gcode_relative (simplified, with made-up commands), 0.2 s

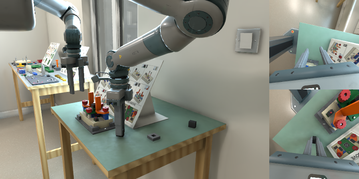R 355 -186 24, 0 0 -100, 76 65 0, 15. L 331 190 100, 0 0 -100, 94 34 0, 50. Base. Camera -1 -801 367, 55 80 -25, 83 -56 0

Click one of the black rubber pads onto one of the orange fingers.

T1 G91 G1 X-1.6 Y3.3 Z14.6 A0.0 B0.1 C1.5 S7.6
